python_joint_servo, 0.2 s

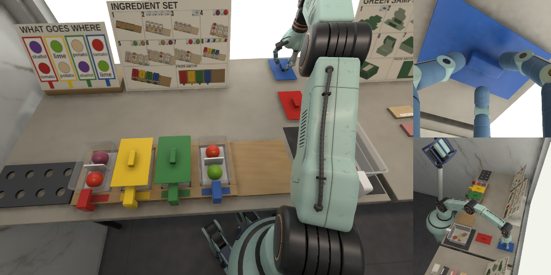R joints 43 49 44 8 76 -19, 490 -456 32, 5 -4 -100, 90 -42 6, 41, tips 0 -29 147, 25 14 147, -25 14 147. Torso joints 180. Base. Head -29 57. Camera 39 177 528, 47 -26 -84, -48 -88 0
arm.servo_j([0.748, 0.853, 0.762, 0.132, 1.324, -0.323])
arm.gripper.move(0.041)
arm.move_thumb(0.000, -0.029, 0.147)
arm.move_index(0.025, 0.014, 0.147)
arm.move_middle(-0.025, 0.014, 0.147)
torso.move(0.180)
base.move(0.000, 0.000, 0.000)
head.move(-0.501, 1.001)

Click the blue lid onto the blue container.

arm.servo_j([0.743, 0.857, 0.799, 0.133, 1.280, -0.324])
arm.gripper.move(0.032)
arm.move_thumb(0.000, -0.024, 0.147)
arm.move_index(0.020, 0.011, 0.147)
arm.move_middle(-0.020, 0.012, 0.147)
